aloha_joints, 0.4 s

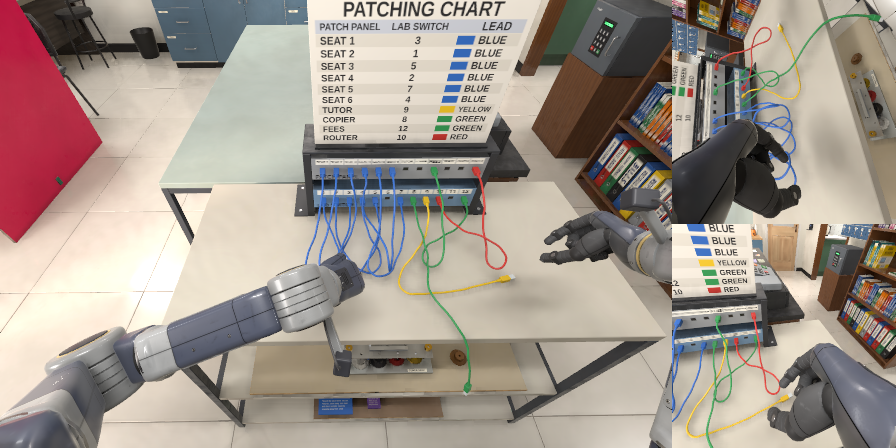R joints 77 36 -41 114 47 -91 34, 458 -368 1061, 28 45 -85, 85 -53 0, 15, tips 15 26 124, 15 68 126, 6 43 74, -10 40 66, -21 39 60. L joints 26 45 -85 111 15 -84 3, 439 13 946, 37 35 -86, -53 84 12, 18, tips 15 -24 125, 15 -70 126, 6 -43 75, -10 -40 66, -21 -39 60. Torso joints 632. Base. Head 0 47. Camera 113 -1 1493, 68 0 -73, 0 -100 0
[0.447, 0.787, -1.486, 1.943, 0.260, -1.463, 0.059, 0.19, 0.015, -0.024, 0.125, 0.015, -0.070, 0.126, 0.006, -0.043, 0.075, -0.010, -0.040, 0.066, -0.021, -0.039, 0.060, 1.341, 0.620, -0.719, 1.985, 0.829, -1.582, 0.585, 0.16, 0.015, 0.026, 0.124, 0.015, 0.068, 0.126, 0.006, 0.043, 0.074, -0.010, 0.040, 0.066, -0.021, 0.039, 0.060, 0.632, 0.000, 0.000, 0.000, -0.001, 0.820]

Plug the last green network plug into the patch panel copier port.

[0.447, 0.787, -1.485, 1.942, 0.261, -1.463, 0.059, 0.19, 0.015, -0.024, 0.125, 0.015, -0.071, 0.126, 0.006, -0.043, 0.075, -0.010, -0.040, 0.066, -0.021, -0.039, 0.060, 1.340, 0.620, -0.719, 1.985, 0.828, -1.582, 0.586, 0.16, 0.015, 0.025, 0.124, 0.015, 0.068, 0.126, 0.006, 0.044, 0.074, -0.010, 0.040, 0.066, -0.021, 0.039, 0.059, 0.632, -0.040, -0.117, -0.003, -0.004, 0.819]
